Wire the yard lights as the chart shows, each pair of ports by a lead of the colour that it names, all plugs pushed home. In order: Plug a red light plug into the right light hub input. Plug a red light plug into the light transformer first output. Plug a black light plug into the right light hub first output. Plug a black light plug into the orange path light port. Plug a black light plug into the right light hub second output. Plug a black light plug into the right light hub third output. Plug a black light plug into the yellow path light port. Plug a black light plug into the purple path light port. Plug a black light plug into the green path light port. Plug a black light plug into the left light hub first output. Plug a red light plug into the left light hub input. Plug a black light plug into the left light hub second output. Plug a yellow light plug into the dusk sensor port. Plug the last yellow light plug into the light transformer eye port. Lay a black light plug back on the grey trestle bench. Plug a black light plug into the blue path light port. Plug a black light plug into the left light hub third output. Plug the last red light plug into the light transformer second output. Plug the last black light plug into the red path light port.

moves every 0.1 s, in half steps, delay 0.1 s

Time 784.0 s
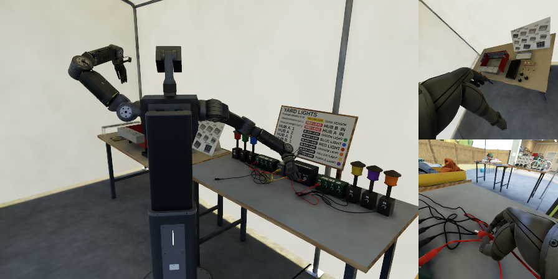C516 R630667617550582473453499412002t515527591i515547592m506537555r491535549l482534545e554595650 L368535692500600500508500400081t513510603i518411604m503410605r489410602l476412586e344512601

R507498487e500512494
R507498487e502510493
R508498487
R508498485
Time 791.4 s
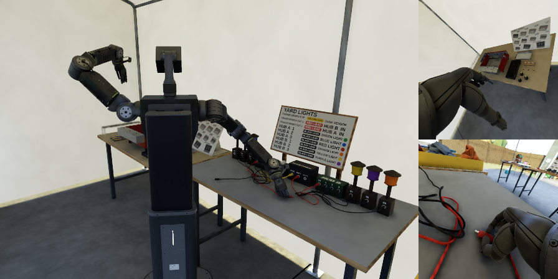C516 R612685602548587492486499401003t515526591i516546591m506538554r492535548l481535544e542602656 L368535692500600500508500400081t513510603i518411604m503410605r489410602l476412586e344512601

Rt500497500i500503500
Rt500495500i500504500
Rt500494500i499509500m500499504r500498502l501499502
Rt499496500m500500505r500499505
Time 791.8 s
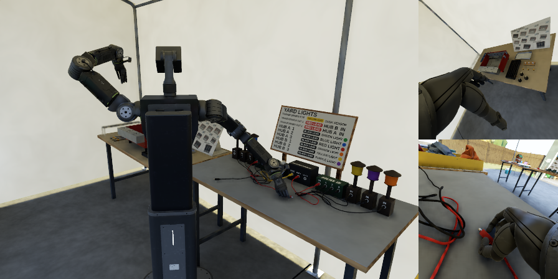C516 R612685602548587492486499401008t514523591i516550591m506538553r492535548l481535544e542602656 L368535692500600500508500400081t513510603i518411604m503410605r489410602l476412586e344512601

Rt500499500m500500505r500499505l501498503
Rt500502500i499502500m499500505l501499503
Rr500500502l501499503
Rm500500503r500500502
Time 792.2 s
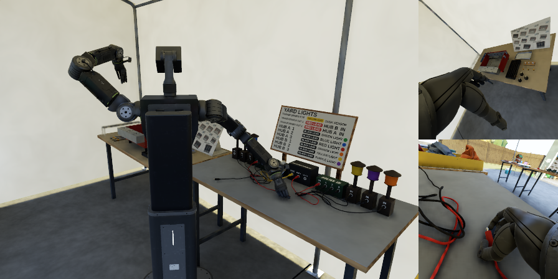C516 R612685602548587492486499401015t514520591i515557591m506537559r492534553l482533547e542602656 L368535692500600500508500400081t513510603i518411604m503410605r489410602l476412586e344512601

hold
Rm500500501r500500502l500500501
Rr500500501
Rl500500501
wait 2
R499490498
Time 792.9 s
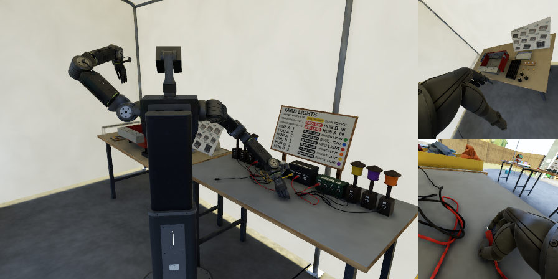C516 R612685602548587492486499401013t514521590i514557591m505537562r492534555l482532550e542602656 L368535692500600500508500400081t513510603i518411604m503410605r489410602l476412586e344512601

R499480498t500499500i500501500
R499466498500502500500
R499460498500506500500
R497462503500516500500t500499500
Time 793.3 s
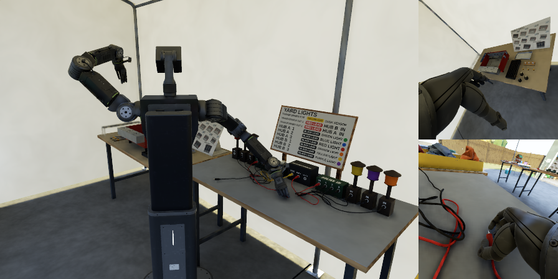C516 R611682602548587492485499401014t514521590i514558591m505537562r492534555l482532550e542599657 L368535692500600500508500400081t513510603i518411604m503410605r489410602l476412586e344512601

R494474508500526500500
R492486513501534502500
R490492516501538502500
R490496516501540502500
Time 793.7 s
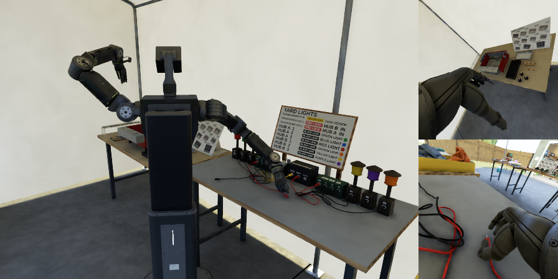C516 R611677603546587486473499404015t514520590i514558591m505537562r492534555l482532550e542597659 L368535692500600500508500400081t513510603i518411604m503410605r489410602l476412586e344512601

R492498515500540500500
R492498513500540500500
R492498513503538501500
R492498515503538501500
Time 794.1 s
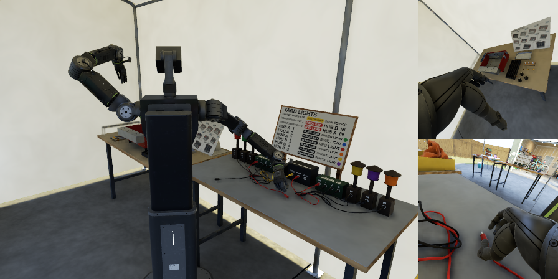C516 R609677606541588474448499415015t514520590i514558591m505537562r492534555l482532550e545598657 L368535692500600500508500400081t513510603i518411604m503410605r489410602l476412586e344512601

R494500514503538501500e518512478
R494500514501540502500e519516475
R492500513501540502500e523512474
R492498513501536502500
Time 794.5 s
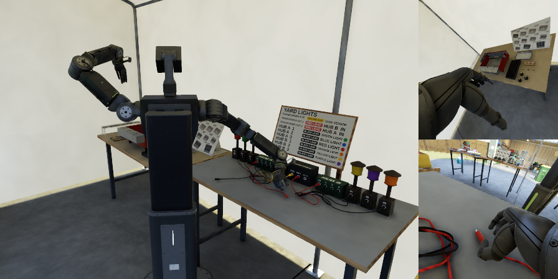C516 R607677608534588467431499427015t514520590i514558591m505537562r492534555l482532550e547599654 L368535692500600500508500400081t513510603i518411604m503410605r489410602l476412586e344512601

R493498511502530499500
R496500508502524499500
R497500505502518499500
R499498503501512502500e517492488
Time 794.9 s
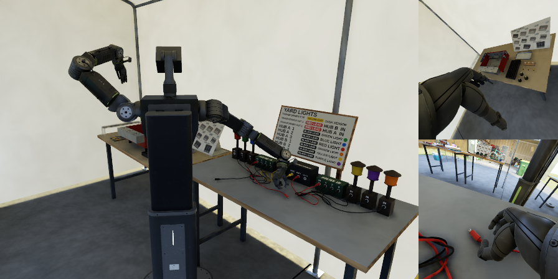C516 R606677610526588461418499443015t514520590i514558591m505537562r492534555l482532550e552599650 L369535692500600500508500400081t513510603i518411604m503410605r489410602l476412586e344512601

R498498501
hold
hold
hold
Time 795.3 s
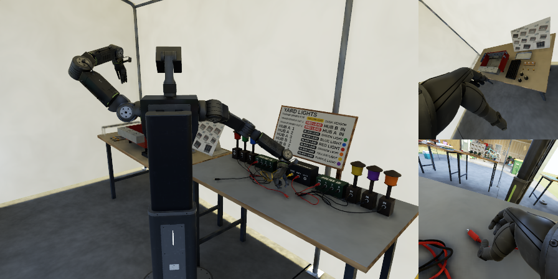C516 R606677611524588460415499447015t514520590i514558591m505537562r492534555l482532550e554598649 L369535692500600500508500400081t513510603i518411604m503410605r489410602l476412586e344512601

R499502498 L499502496
R499510498e500512500 L499510496e501510502
R499524498e498524501 L499522496e501524502
R499530498e499530503 L499530498e501532502
R499524498e499524503 L499524498e501526502
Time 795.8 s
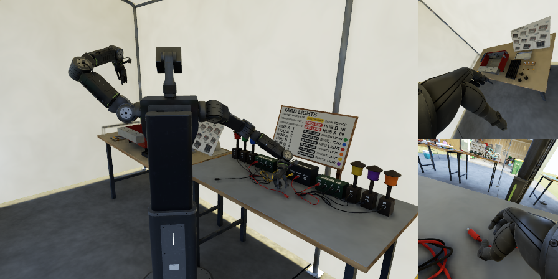C516 R606679611524588460415499447015t514520590i514558591m505537562r492534555l482532550e554600649 L369536692500600500508500400081t513510603i518411604m503410605r489410602l476412586e344513601

hold
hold
hold
R500500494502504499500 L497500497
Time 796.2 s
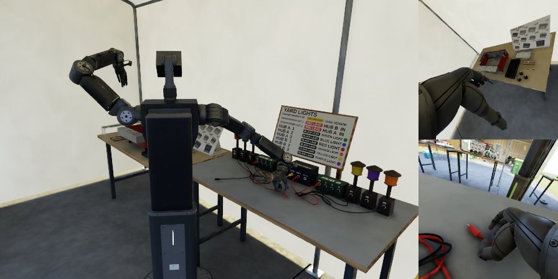C516 R606682611524588460416499447015t514520590i514558591m505537562r492534555l482532550e554603649 L369539692500600500508500400081t513510603i518411604m503410605r489410602l476412586e344517601

R501500489501508497500
R503500482499512498500
R505500477499514498500
R509502470500518500500
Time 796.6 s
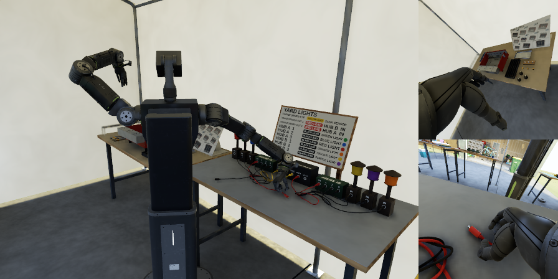C516 R606682609523588459414499450015t514520590i514558591m505537562r492534555l482532550e555603648 L368539692500600500508500400081t513510603i518411604m503410605r489410602l476412586e344517601

R511506467502518499500
R508514472502514499500
R503520482
R499522490
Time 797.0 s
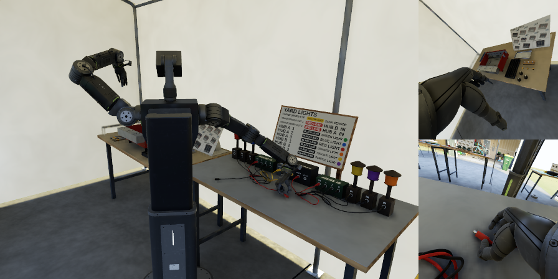C516 R608683605519588457409500459015t514520590i514558591m505537562r492534555l482532550e559605642 L368539692500600500508500400081t513510603i518411604m503410605r489410602l476412586e344517601

R499518496500500500500
hold
R499504498 L499500496
hold
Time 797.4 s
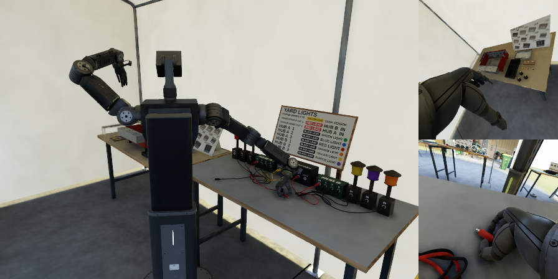C516 R608686604519588457409500460015t514520590i514558591m505537562r492534555l482532550e560608638 L368540692500600500508500400081t513510603i518411604m503410605r489410602l476412586e344517601

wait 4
R497500499
hold
R499502498
hold
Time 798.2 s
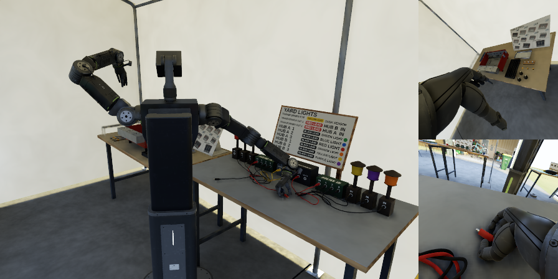C516 R608687603519588457409500460015t514520590i514558591m505537562r492534555l482532550e560608638 L369540692500600500508500400081t513510603i518411604m503410605r489410602l476412586e344517601

Rt500503500i500498500
R499500498t500505500i500496500
hold
Ri501496500
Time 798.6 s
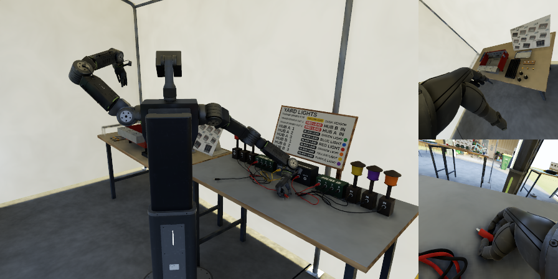C516 R608687603519588457409500460011t515523590i514556591m505537562r492534555l482532550e560608638 L368540692500600500508500400081t513510603i518411604m503410605r489410602l476412586e344517601

Rt500502500i501496500
Rt500502500i501496500
Rt500502500i500496500
Rt500503500i500496500
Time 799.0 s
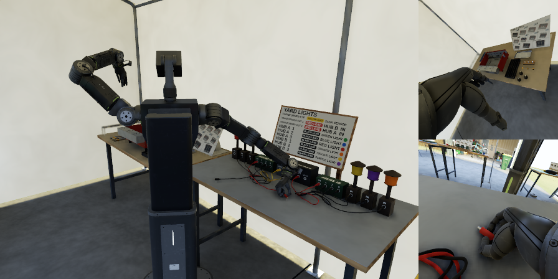C516 R608687603519588457409500460006t515525590i515551591m505537562r492534555l482532550e560608638 L368540692500600500508500400081t513510603i518411604m503410605r489410602l476412586e344517601

R499500498i500496500
Rt500500499i500499499
Rt500502498i501497498m500500498r500500499l500501499
Rt500506497i501494497m500500497r500500497l500500498
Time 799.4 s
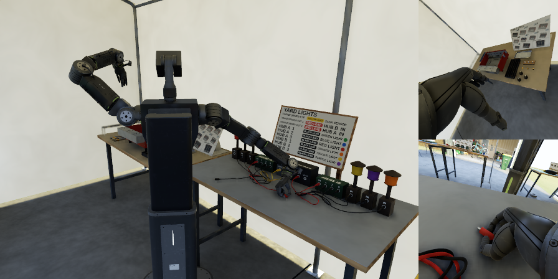C516 R608687603519588457409500460004t515526590i515550591m505537562r492534555l482532550e560608638 L368540692500600500508500400081t513510603i518411604m503410605r489410602l476412586e344517601

R497498499
Rt500504499i500496499m500500497l501500498
Rt500503500i500497500r500500498l501500498
R499498498i501497499m500500497r500500498
